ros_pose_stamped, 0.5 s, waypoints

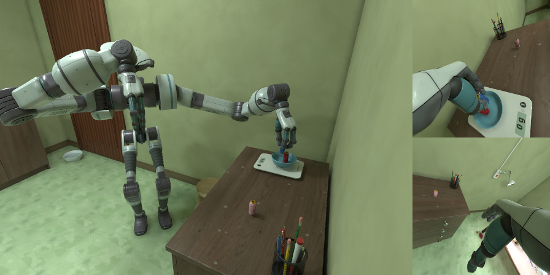R 643 16 327, 0 0 -100, 100 0 0, 119, tips 21 -14 152, 30 130 154, 6 130 155. L 682 645 138, 0 0 -100, -100 0 0, 13, tips 22 -38 153, 30 -71 154, 6 -72 155. Camera 1491 25 610, -87 26 -41, 29 96 -1
right_pose: {position: {x: 0.6429, y: 0.0155, z: 0.3274}, orientation: {x: 0.707, y: 0.707, z: 0.000, w: 0.000}}
right_gripper: {position: 0.1190}
right_thumb: {thumb_x: 0.0213, thumb_y: -0.0135, thumb_z: 0.1519}
right_index: {index_x: 0.0300, index_y: 0.1296, index_z: 0.1536}
right_middle: {middle_x: 0.0057, middle_y: 0.1302, middle_z: 0.1545}
left_pose: {position: {x: 0.6818, y: 0.6454, z: 0.1376}, orientation: {x: 0.706, y: -0.708, z: -0.001, w: 0.000}}
left_gripper: {position: 0.0132}
left_thumb: {thumb_x: 0.0220, thumb_y: -0.0382, thumb_z: 0.1534}
left_index: {index_x: 0.0301, index_y: -0.0713, index_z: 0.1544}
left_middle: {middle_x: 0.0061, middle_y: -0.0722, middle_z: 0.1548}

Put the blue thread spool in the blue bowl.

right_pose: {position: {x: 0.6430, y: 0.0155, z: 0.3274}, orientation: {x: 0.707, y: 0.707, z: 0.000, w: 0.001}}
left_pose: {position: {x: 0.6837, y: 0.6462, z: 0.1020}, orientation: {x: 0.703, y: -0.711, z: -0.003, w: 0.000}}
left_gripper: {position: 0.0002}
left_thumb: {thumb_x: 0.0211, thumb_y: -0.0444, thumb_z: 0.1518}
left_index: {index_x: 0.0300, index_y: -0.0691, index_z: 0.1537}
left_middle: {middle_x: 0.0058, middle_y: -0.0674, middle_z: 0.1530}
